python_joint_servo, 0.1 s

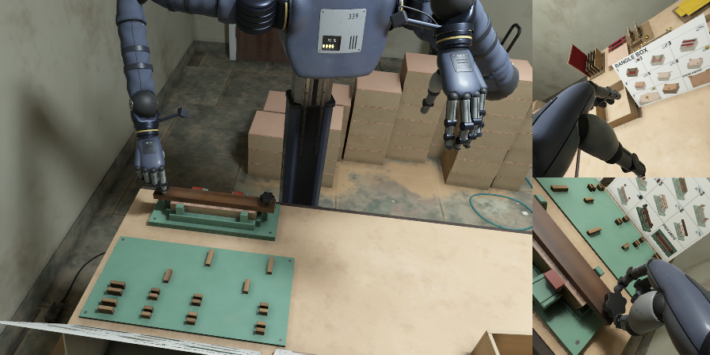R joints 68 111 -120 113 54 -4 22, 279 -507 104, 0 1 -100, 100 8 0, 16, tips 5 27 124, 23 70 126, 6 44 69, -10 41 62, -21 40 56. L joints 77 14 -44 97 40 -115 51, 576 61 463, 0 0 -100, -100 0 0, 96, tips 15 12 123, 21 -106 124, 4 -106 125, -13 -107 122, -28 -104 102. Torso joints 795. Base. Camera 1207 -367 902, -75 13 -65, 14 99 3
right.servo_j([1.191, 1.931, -2.088, 1.977, 0.945, -0.077, 0.391])
right.gripper.move(0.016)
right.move_thumb(0.005, 0.027, 0.124)
right.move_index(0.023, 0.070, 0.126)
right.move_middle(0.006, 0.044, 0.069)
right.move_ring(-0.010, 0.041, 0.062)
right.move_little(-0.021, 0.040, 0.056)
left.servo_j([1.348, 0.245, -0.775, 1.695, 0.700, -2.007, 0.889])
left.gripper.move(0.096)
left.move_thumb(0.015, 0.012, 0.123)
left.move_index(0.021, -0.106, 0.124)
left.move_middle(0.004, -0.106, 0.125)
left.move_ring(-0.013, -0.107, 0.122)
left.move_little(-0.028, -0.104, 0.102)
torso.move(0.795)
base.move(0.000, 0.000, 0.000)

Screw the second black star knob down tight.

right.servo_j([1.198, 1.934, -2.093, 1.981, 0.942, -0.082, 0.391])
right.gripper.move(0.003)
right.move_thumb(0.018, 0.036, 0.121)
right.move_index(0.016, 0.059, 0.123)
right.move_middle(0.006, 0.045, 0.068)
right.move_little(-0.021, 0.040, 0.055)
left.servo_j([1.347, 0.246, -0.774, 1.697, 0.701, -2.007, 0.889])
